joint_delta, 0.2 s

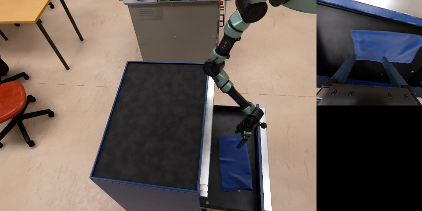R joints 29 30 -139 82 14 -70 145, 188 165 686, 18 -13 -98, 63 78 1, 79. Torso joints 746. Camera 748 535 1971, -23 -53 -82, -81 57 -15

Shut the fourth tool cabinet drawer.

R469432550487473456509500
